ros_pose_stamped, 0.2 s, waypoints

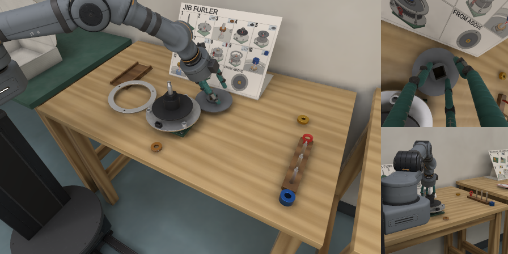R 577 595 47, 22 41 -88, 42 78 47, 66. Base. Camera 921 -99 631, -40 59 -70, 86 51 -6
pose: {position: {x: 0.5765, y: 0.5947, z: 0.0469}, orientation: {x: 0.238, y: 0.941, z: 0.233, w: 0.058}}
gripper: {position: 0.0656}
base: {forward: 0.0000, left: 0.0000, turn_left: 0.000}

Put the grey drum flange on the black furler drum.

pose: {position: {x: 0.5802, y: 0.5968, z: 0.0909}, orientation: {x: 0.263, y: 0.935, z: 0.231, w: 0.064}}
gripper: {position: 0.0631}
